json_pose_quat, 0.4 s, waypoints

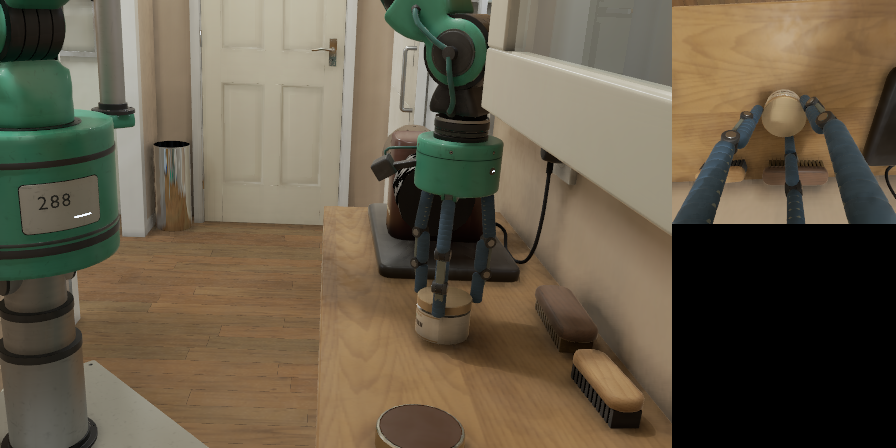R 883 162 56, 0 0 -100, -100 8 0, 67. Camera 1340 -518 397, -66 69 -30, 71 70 4
{"arm": {"position": [0.883, 0.162, 0.056], "rotation": [0.000, 0.678, -0.735, -0.003], "gripper": 0.067}}

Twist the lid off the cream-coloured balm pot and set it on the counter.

{"arm": {"position": [0.880, 0.161, 0.047], "rotation": [0.003, 0.913, -0.407, -0.004], "gripper": 0.057}}
